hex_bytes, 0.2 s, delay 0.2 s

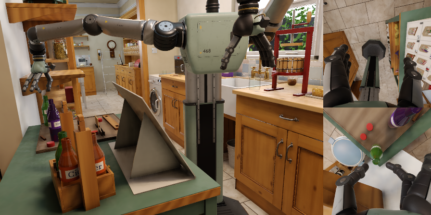R -631 167 1249, 0 100 -2, -29 -1 -96, 41, tips 0 -30 145, 23 102 129, 0 29 146, -23 102 129. L 269 51 771, 0 100 0, -99 0 -13, 126, tips 0 76 145, 23 -74 147, 0 -74 147, -23 -74 147. Base. Camera 1227, -1 23 97, 100 5 0

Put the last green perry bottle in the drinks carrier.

800800800800800800AD4800800800800800800800800800800800800800800800800800800000800800800800800800800800800800800800800800800
